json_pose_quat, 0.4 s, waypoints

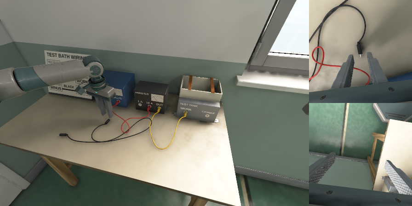R 488 -373 1114, 0 0 -100, 0 100 0, 128. L 580 376 852, 0 0 -100, 19 98 0, 34. Base. Head 14 40. Camera 137 20 1359, 74 18 -65, 23 -97 0
{"right": {"position": [0.488, -0.373, 1.114], "rotation": [0.001, 0.000, -1.000, 0.000], "gripper": 0.128}, "left": {"position": [0.580, 0.376, 0.852], "rotation": [0.001, -0.095, -0.995, -0.001], "gripper": 0.034}, "base": [0.000, 0.000, 0.000], "head": [0.237, 0.700]}

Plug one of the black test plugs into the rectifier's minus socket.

{"right": {"rotation": [0.000, 0.000, -1.000, 0.000]}, "left": {"position": [0.562, 0.378, 0.812], "rotation": [0.002, -0.080, -0.997, -0.002]}}
